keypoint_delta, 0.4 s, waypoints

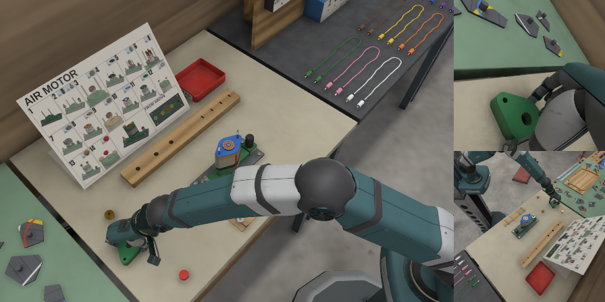R -251 948 371, -2 100 3, -99 -2 15, 38, tips 16 10 124, 15 82 125, 7 44 74. Base. Camera 964, 0 82 58, 100 0 0

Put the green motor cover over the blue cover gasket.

R500496500482500503518501497t502529495i503472494m500500496 B500500500
